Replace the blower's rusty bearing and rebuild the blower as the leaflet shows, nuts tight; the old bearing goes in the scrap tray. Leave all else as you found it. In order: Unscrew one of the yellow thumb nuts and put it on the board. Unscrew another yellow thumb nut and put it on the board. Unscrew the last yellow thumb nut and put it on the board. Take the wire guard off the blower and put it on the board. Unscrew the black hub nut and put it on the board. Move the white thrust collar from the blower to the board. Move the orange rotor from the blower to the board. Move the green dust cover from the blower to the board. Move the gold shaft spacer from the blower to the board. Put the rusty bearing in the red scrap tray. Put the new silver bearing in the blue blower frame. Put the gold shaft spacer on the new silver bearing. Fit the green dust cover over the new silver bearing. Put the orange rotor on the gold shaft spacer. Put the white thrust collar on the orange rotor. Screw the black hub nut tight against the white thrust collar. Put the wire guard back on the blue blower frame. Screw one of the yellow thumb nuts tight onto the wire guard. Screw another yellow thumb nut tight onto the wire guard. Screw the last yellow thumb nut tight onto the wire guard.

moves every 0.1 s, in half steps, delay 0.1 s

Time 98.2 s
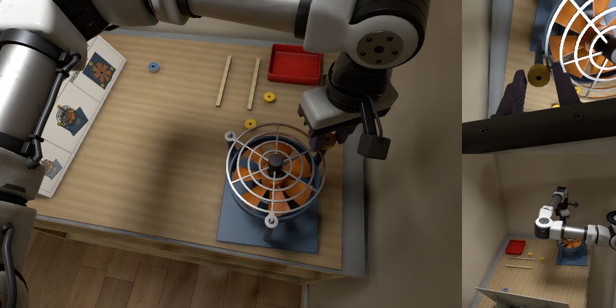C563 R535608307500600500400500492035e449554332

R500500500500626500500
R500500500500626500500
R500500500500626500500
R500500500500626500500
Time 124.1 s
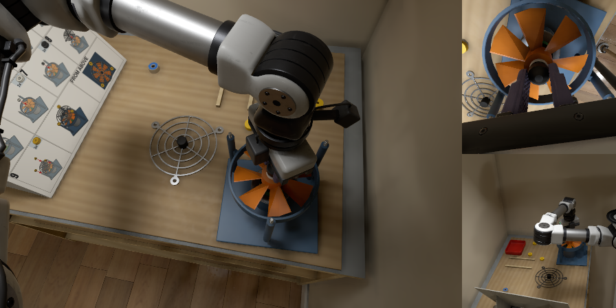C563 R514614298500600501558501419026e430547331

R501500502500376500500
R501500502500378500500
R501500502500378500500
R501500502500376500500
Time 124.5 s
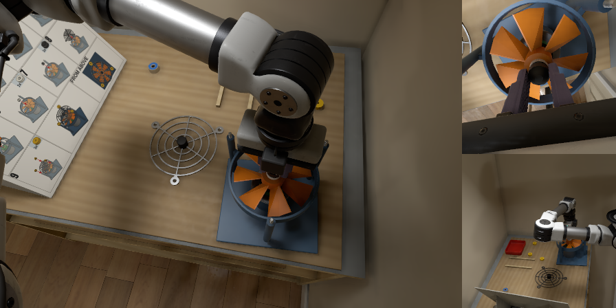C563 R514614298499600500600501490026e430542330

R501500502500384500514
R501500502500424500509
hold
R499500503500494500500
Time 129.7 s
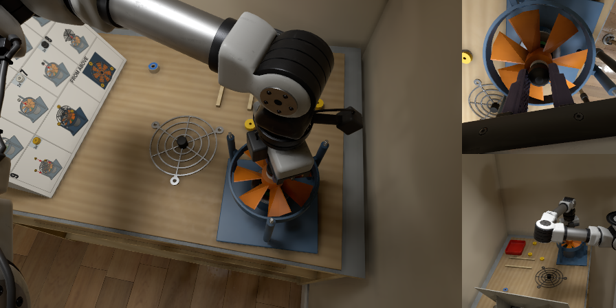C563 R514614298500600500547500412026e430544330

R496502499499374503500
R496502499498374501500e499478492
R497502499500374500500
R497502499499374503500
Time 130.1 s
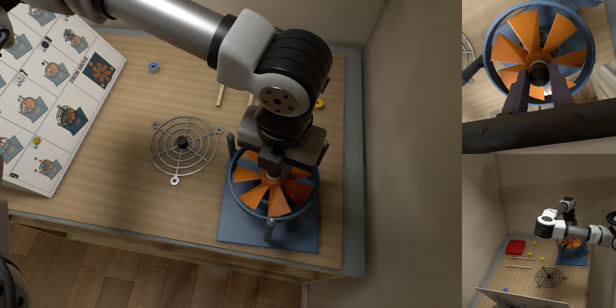C563 R514614298500600500599500490026e430539328

R497502499498374501500
R497502499500382500515e503472491
R499502498501424502509
R499502498498468501500
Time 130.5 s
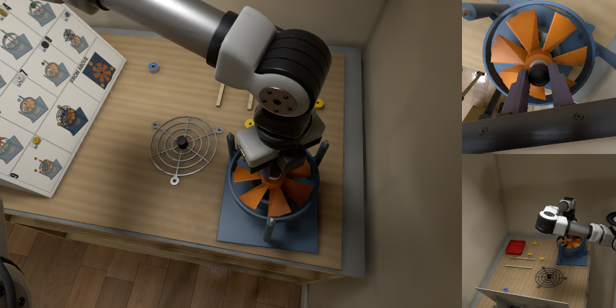C563 R514614298500600500585500552026e431533327

hold
hold
hold
R501500502501510502500
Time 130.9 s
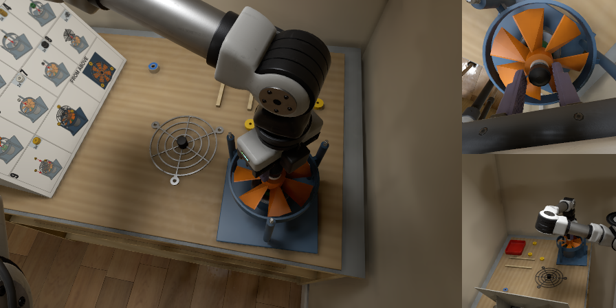C563 R513614298500600499584501554035e430533327

R500500500500550500500
R500500500500594500500
R500500500500620500500
R501500502500626500500
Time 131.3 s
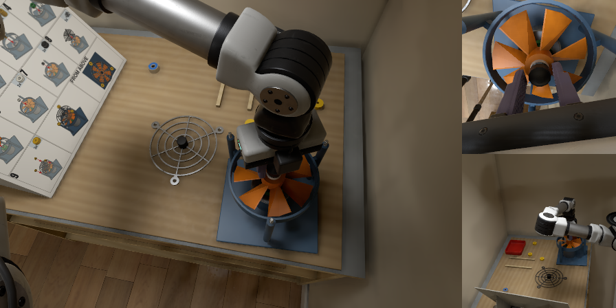C563 R513614298499600500600501503035e430537328

R500500500499626498500
R500500500499624498500
R500500500500624500500e499534509
R500500500502626499500
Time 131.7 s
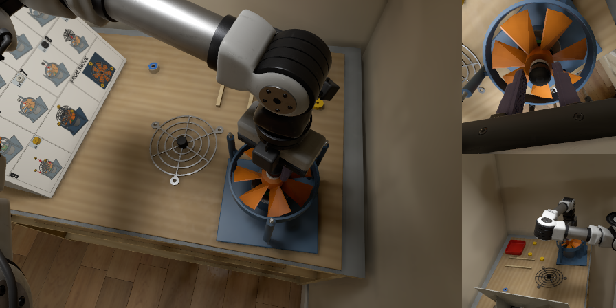C563 R513614298500600500567500425035e430543330

R500500500500626500500
R500500500500626500500
R500500500500626500500
R500500500500626500500
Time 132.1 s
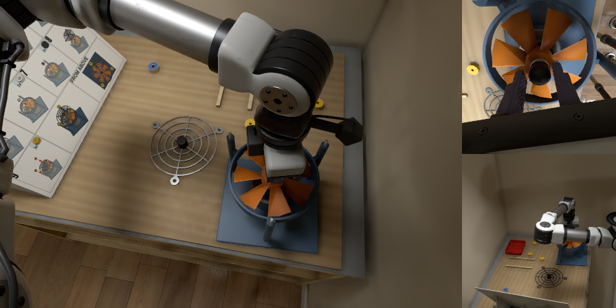C563 R514614298500600500485500401035e430548331

R500500500500626500500
R500500500500624500500
R499502498500624500500
R500502500500626500500
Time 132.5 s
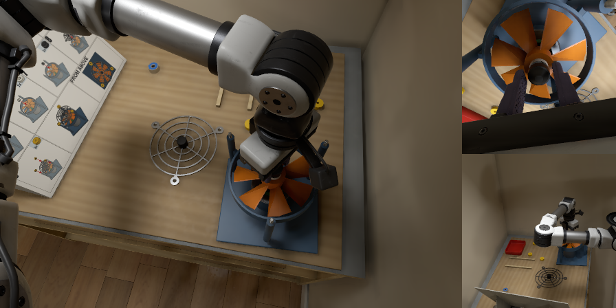C563 R513614298500600500414500448035e430552331

R500500500500626500500e501528504
R500500500500626500500
R500500500500626500500
R500500500500626500500
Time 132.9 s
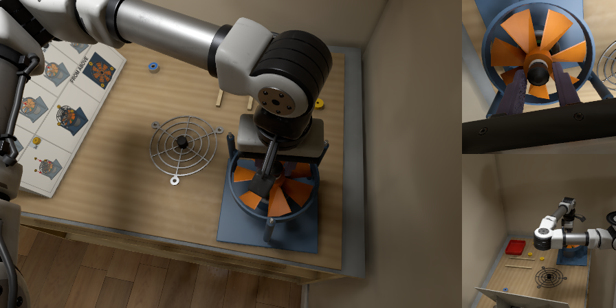C563 R514615298501600500406501534035e429556332

R500498500500624500500
R500500500500624500500
R500500500500626500500
R500500500500618500465e504518501
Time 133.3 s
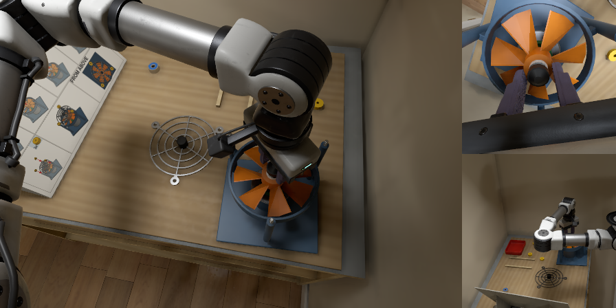C563 R513614298500600499465501594035e430558332

R500500500500576500500
R500500500500532500500
hold
hold
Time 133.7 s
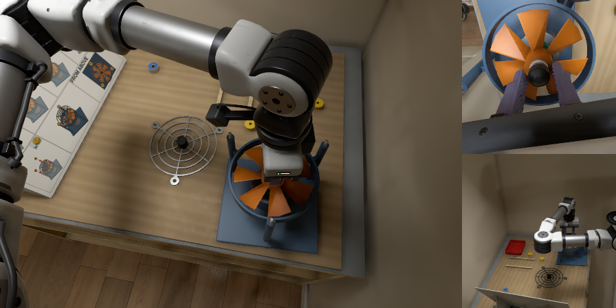C563 R513614298500600499499501600027e430560332

hold
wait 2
R500500500500450500500
R501500502500402500500
R501500502500376500500
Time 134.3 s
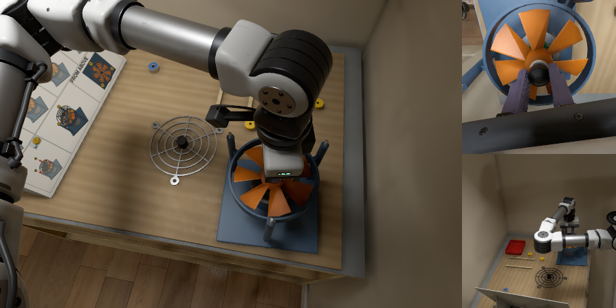C563 R514614298500600499468501595026e430559332

R501500502501376502500
R501500502501374502500e498488501
R501500502500374500500
R499500504500374500500
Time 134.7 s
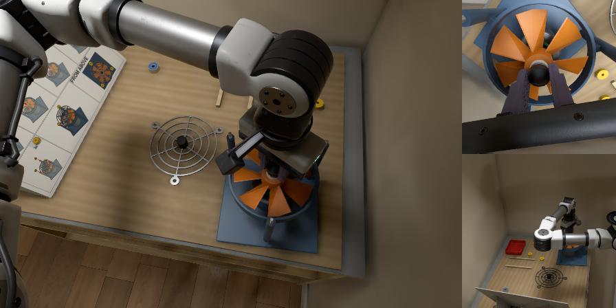C563 R514614298500600499411501546026e430557332

R499500504501374502500
R499500504501374502500e500492500
R499502503500374500500
R499502503501374502500
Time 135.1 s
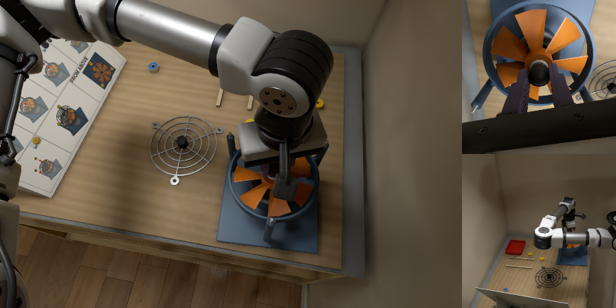C563 R514614298501600500413501451026e430554332

R497502503501374502500
R497502503501374502500
R497502503501374502500
R497502503501374502500
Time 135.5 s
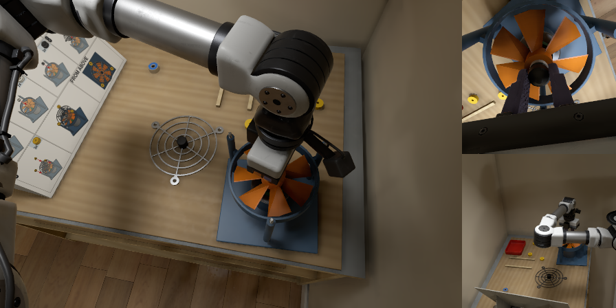C563 R514614298501600500471500404026e430550331

R497502503501374502500
R497502503501374502500e499486498
R497502503498374501500
R496502501498374501500
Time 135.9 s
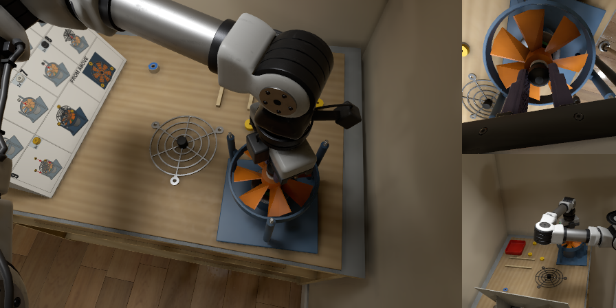C563 R514614298500600501555500417026e430547331

R496502501499374503500
R498502501501376502500
R498502501500376500500
R498502501500374500500
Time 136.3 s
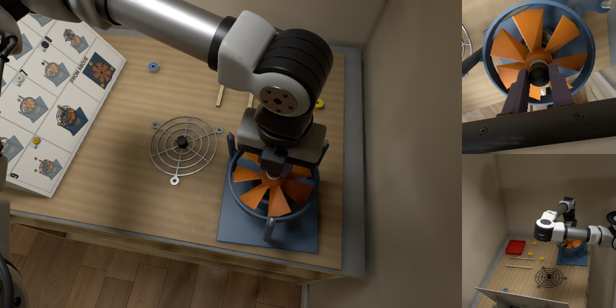C563 R514614298500600500599500489026e430542330

R498502501501382502514
R498502501500424500509e501492497
R500502500500468500500
hold
